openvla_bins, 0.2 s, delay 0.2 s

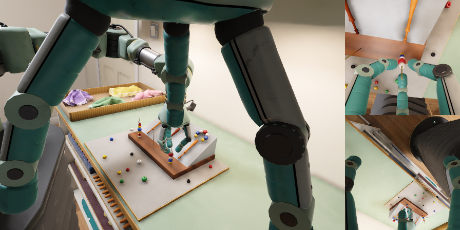R -9 33 141, -7 91 41, -79 -30 54, 142, tips 0 -82 147, 71 41 147, -71 41 147. L -2 101 641, -7 91 41, 98 15 -16, 22, tips 0 19 147, 16 -9 147, -16 -9 147. Base. Camera 448, 7 -91 -41

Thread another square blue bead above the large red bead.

128 128 128 128 128 128 255 128 128 128 128 128 128 128 128 128 126 111 123 128 128 128 39 128 128 128 128 128 128 128 128 128 128 128 128
